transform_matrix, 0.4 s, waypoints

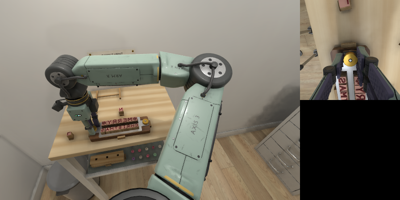R 581 143 42, 0 1 -100, 100 -8 0, 23. Base. Camera 238 -15 474, 72 -14 -68, -19 -98 0
matrix: 0.083 0.997 0.002 0.581 0.997 -0.083 0.005 0.143 0.005 0.001 -1.000 0.042; gripper: 0.023
base: 0.000 0.000 0.000

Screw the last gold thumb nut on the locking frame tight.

matrix: 0.085 0.996 0.002 0.581 0.996 -0.085 0.004 0.142 0.005 0.002 -1.000 0.043; gripper: 0.038
